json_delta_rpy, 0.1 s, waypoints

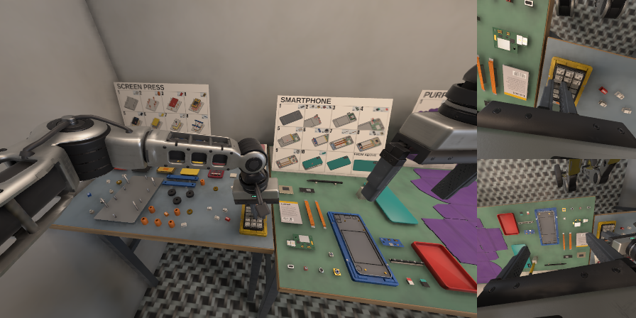R 289 -277 250, 0 0 -100, 0 100 0, 110. L 397 -72 37, -2 -17 -99, 14 97 -17, 12. Base. Camera 127 -3 442, 80 -3 -60, -3 -100 0

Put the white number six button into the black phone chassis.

{"right": {"position": {"x": 0.0, "y": 0.1, "z": 0.2}}, "left": {"position": {"x": 2.0, "y": -0.1, "z": 0.0}, "rotation": {"roll": 0.5, "pitch": -0.6, "yaw": 0.3}, "grip": 0.06}, "base": {"forward": -0.2, "left": -0.1, "turn_left": 0.0}}
